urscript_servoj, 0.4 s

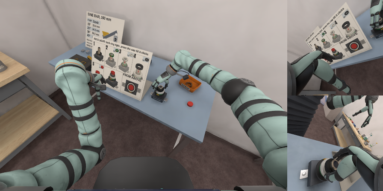R joints 68 30 -63 49 137 -88 -58, 543 -102 948, 0 0 -100, -26 97 0, 49, tips 13 8 104, 18 70 105, 3 70 105. L joints 28 -7 6 129 56 -156 62, 432 194 1064, 0 0 -100, -100 0 0, 81, tips 13 10 103, 18 -89 104, 3 -90 105. Torso joints 341. Base. Head 0 50. Camera 91 0 1464, 61 0 -79, 0 -100 0
servoj([1.1880, 0.5309, -1.0929, 0.8569, 2.3867, -1.5364, -1.0146]) # right
rq_move(98) # right
set_thumb([0.013, 0.008, 0.104]) # right
set_index([0.018, 0.070, 0.105]) # right
set_middle([0.003, 0.070, 0.105]) # right
servoj([0.4910, -0.1283, 0.1006, 2.2581, 0.9803, -2.7180, 1.0864]) # left
rq_move(0) # left
set_thumb([0.013, 0.010, 0.103]) # left
set_index([0.018, -0.089, 0.104]) # left
set_middle([0.003, -0.090, 0.105]) # left
set_torso([0.341])
set_base([0.000, 0.000, 0.0000])
set_head([-0.0016, 0.8733])

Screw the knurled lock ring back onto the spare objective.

servoj([1.1897, 0.5304, -1.0953, 0.8578, 2.3838, -1.5347, -1.0089]) # right
rq_move(130) # right
set_thumb([0.013, 0.014, 0.104]) # right
set_index([0.018, 0.065, 0.105]) # right
set_middle([0.003, 0.065, 0.105]) # right
set_base([0.000, 0.000, 0.0005])
